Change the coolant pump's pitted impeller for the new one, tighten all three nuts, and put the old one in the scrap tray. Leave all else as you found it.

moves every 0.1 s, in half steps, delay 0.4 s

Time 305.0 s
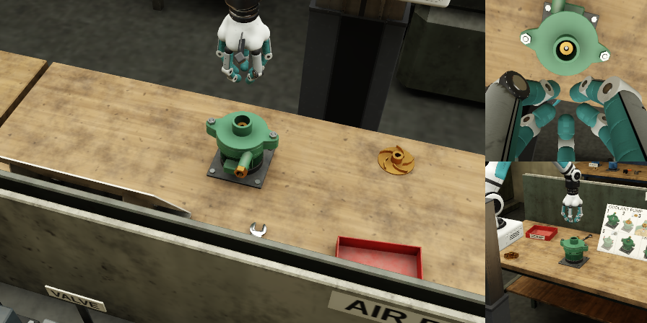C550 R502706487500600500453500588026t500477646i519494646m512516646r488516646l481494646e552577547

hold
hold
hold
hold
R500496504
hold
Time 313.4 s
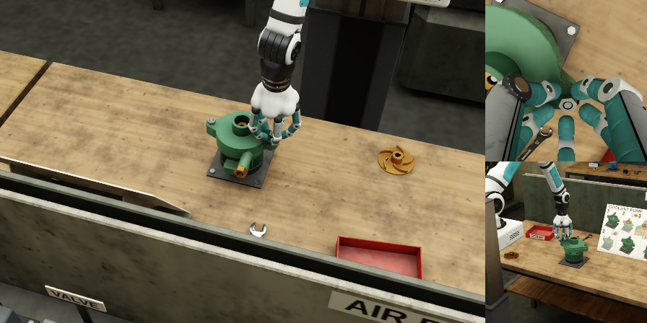C550 R519740475500600500560500420029t500478646i521494647m513518646r487518647l480494647e548593525

R499498503500602500500
R501498502500566500500
R501498502500524500500
hold
hold
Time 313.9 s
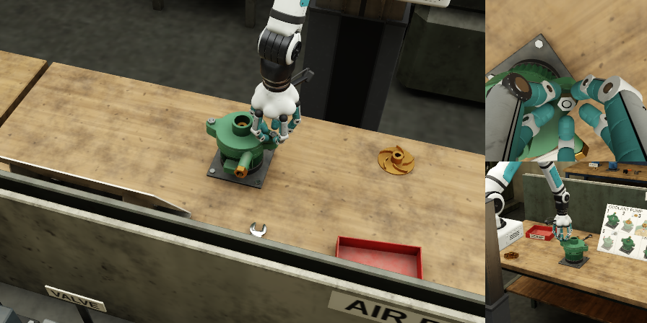C550 R519740475500600500466500406029t500478646i521494647m513518646r487518647l480494647e548593525

R499500503498544501500
R499500503498590501500
R499500503500606500500
R499500503499606498500
R500500504499606498500
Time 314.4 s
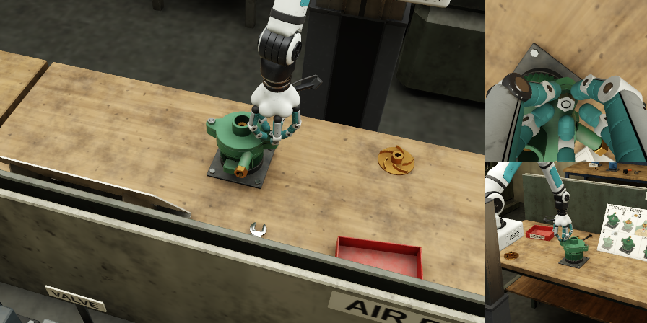C550 R520740475500600501445500417029t500478646i521493647m513518646r487518647l480494647e548593525

R502498504500606500500
R501498502500606500500
R501500502500606500500
R499500503500606500500
R501500502500606500500
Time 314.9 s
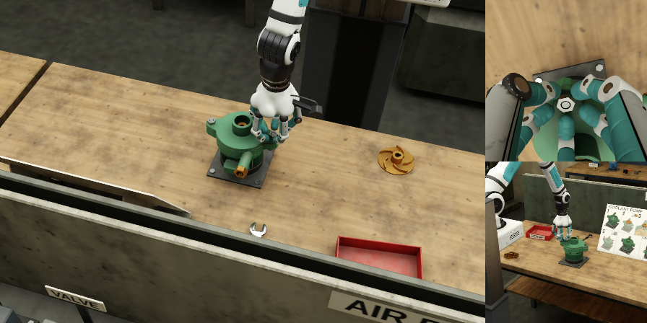C550 R519740475500600500400500500029t500478646i521494647m513518646r487518647l480494647e548593525

R501500502500606500500
R499500503500606500500
R499500503500606500500
R499500503500606500500i501503500
R499500503500588500500
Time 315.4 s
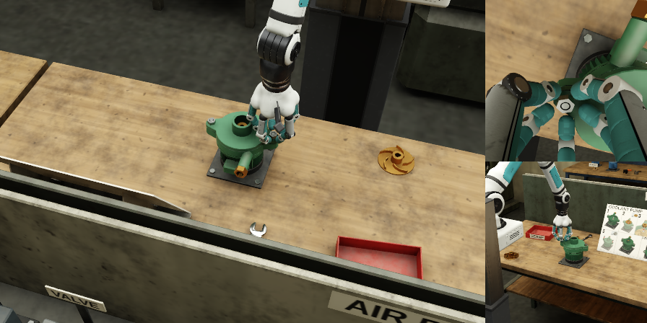C550 R520740475500600500446500584028t500478646i521492647m513518646r487518647l480494647e548593525

R499500503500548500500
hold
R501500502500502500500i502501500
hold
hold
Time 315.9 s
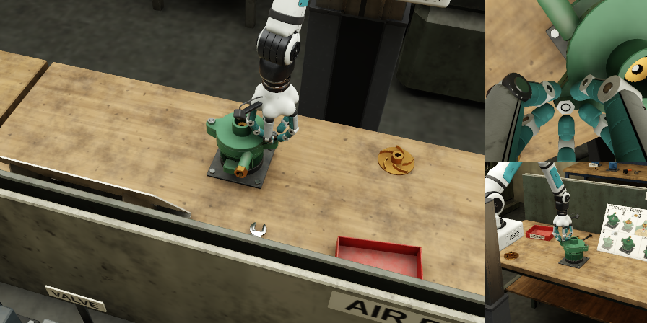C550 R519741475500600500531500595028t500478646i520493646m513518646r487518647l480494647e548593525

R501500502500498500500t500502500i498500501m499499501r502497500l503501500
R502498504500496500500t500504500i496500501m498497501r503496500l505502500
R501500502500494500500t500504501m497497501r503495500l505502500
R501500502500494500500t500504500i495501500m497496500r503495500l505502500
R499500503500494500500t500505500i495501500m496496500r503495500
R498500501500486500500t500506500i495502500m497495500r503495500l501500500
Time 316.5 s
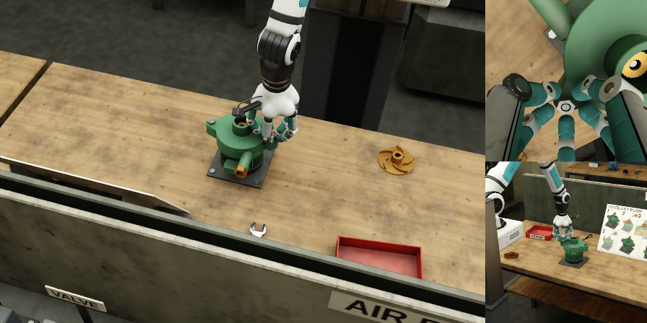C550 R520740475500600500533500594026t500479646i520494647m513517646r488517647l481494647e548593525

R498500501500450500500t500500499i495502500m497495500r501499499l500500499
R499502503499414498500t500503498i496501498m498497498r504495497l506501497
R501502502499396498500t500507496i492500495m497493495r507492494l511503495
R500502500500392500500t500510495i488500493m495490493r510489492l515505493
R498502501500392500500t500511495i487500493m494490493r511489492l513506493
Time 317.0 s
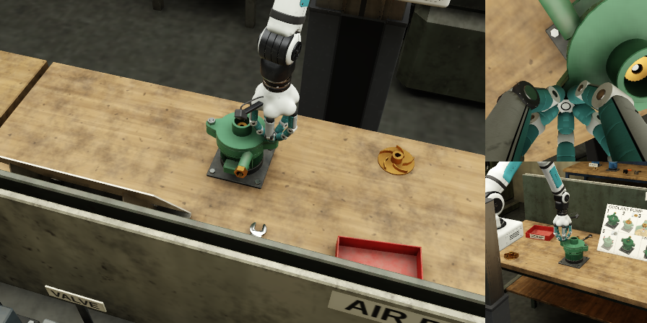C550 R520740475500600500521500598015t500484648i515496648m508513648r491512648l484495648e548593525

R497500499497392499500t500510495i485500492m493490493r513491492
R497500499497392499500i486498493r511492493
R498500501500394500500m494489493r512492493
R498500501500394500500
R498502501498392501500
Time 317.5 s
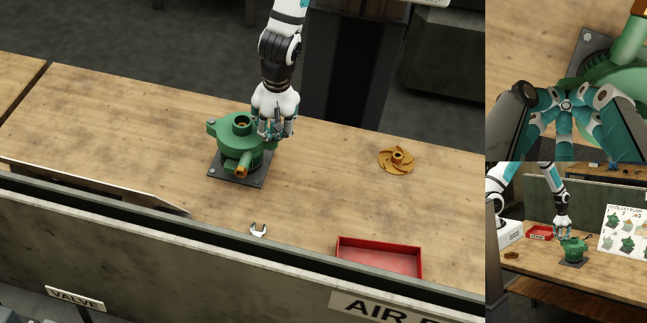C550 R520740475500600501432500574013t500485647i515498647m508512647r490509647l487496647e548593524

R498502501498392501500i485497492r511493493
R500502500500392500500
R500502500500392500500
R498500501500394500500
R499500503500394500500l511503494
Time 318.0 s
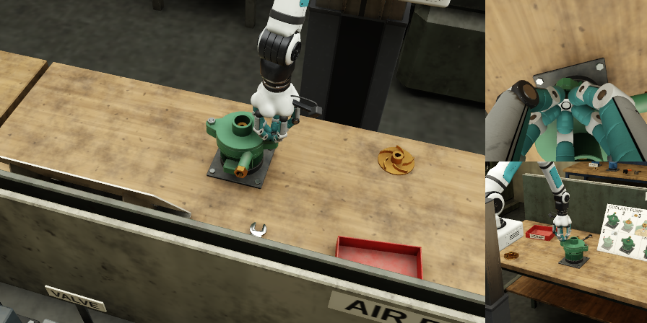C550 R520740475500600500401500483012t500484647i515497647m508511646r492510647l487496647e548593525

R501500502500392500500
R501500502500392500500m491492493r507491494l511501494
R501500502500392500500
R501500502500394500500
R500500504500394500500
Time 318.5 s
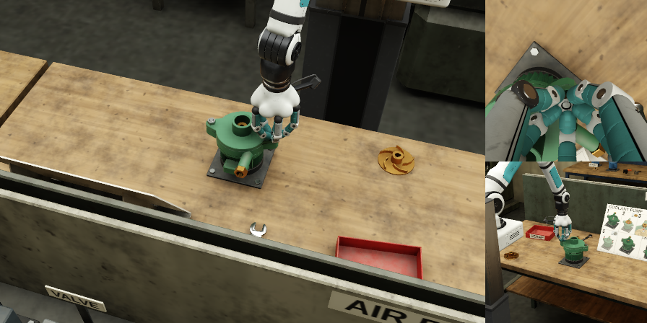C550 R519740475500600500461500408013t500484647i515495647m510510646r494511647l487497647e548593525

R500500504500392500500
R500500504500392500500i485500492l512500494
R498500505500392500500
R497500504500394500500
R497500504500394500500
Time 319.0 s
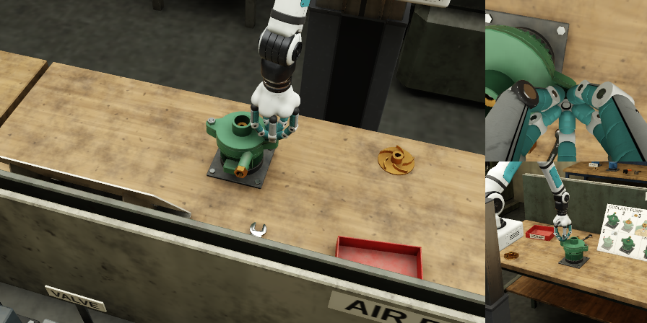C550 R520740475500600500556500417013t500484647i514495647m509511646r493511647l487497647e548593525

R497500504500392500500
R497500504500392500500
R496500502500394500500
R496500502500394500500
R496500502500420500500t501511494m492492494r507491494l512500494
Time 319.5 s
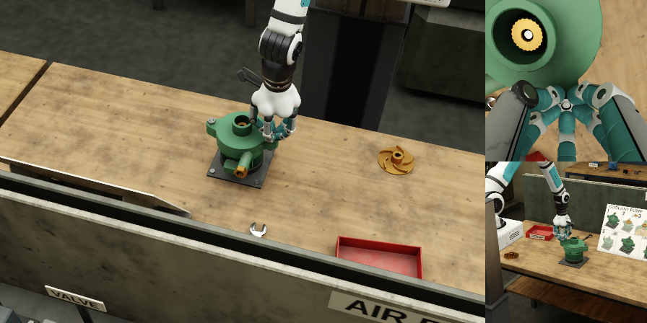C550 R520740475500600500600500502013t500484647i515496647m509511646r493511647l487497647e548593525

R496500502500462500500
hold
hold
R496498502500502500500t501508496i489500495m495494496r505494496l508500496
R496498502500506500500t500502499i497500499m498498499r501498499l503500499
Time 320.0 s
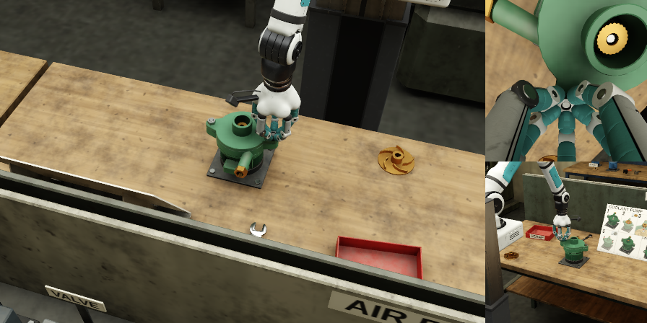C550 R520740475500600500565500576013t500484647i514496646m508511646r493511647l487496647e548593525

R496498502500510500500t500499500i501500500m500501500r500501500l500500499
R497498504498520501500l500499500
R496498502498552501500t500499500i501499500m500501500r500500499l500499500
R496498502500586500500i501499500m501501500r500500499l500499500
R498498501500604500500t500497500i503498500m502503500r498502499l498498499
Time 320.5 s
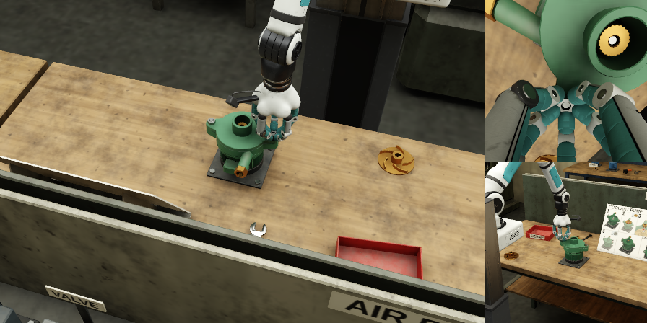C550 R520740475500600500565500576014t500484647i515496647m509512647r492512647l486496647e548593525

R498500501500606500500t500495500i505498500m504505500r495505499l495497499
R499500503500606500500r494504499l495497499
R501498502500606500500r496503500
R501498502500606500500t500500499r499501500l499499500
R501498502500606500500
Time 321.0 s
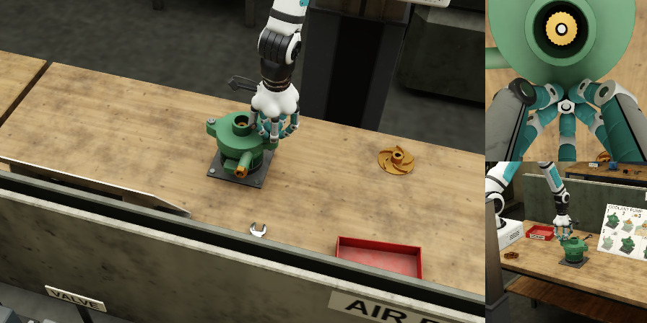C550 R520740475500600500598500519021t500481647i517495647m510514647r490515647l483495647e548593525

R501500502500606500500
R501498502500606500500
R499498503500606500500
R499498503500606500500
R499500503500606500500
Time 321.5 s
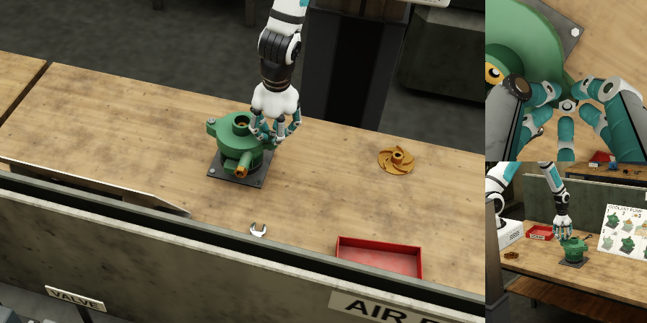C550 R520740475500600500569500428029t500478646i521493647m513518647r486518646l479493646e548593525

R501500502500606500500
R499498503498606501500
R499498503498606501500
R499498503500606500500
R501500502500606500500
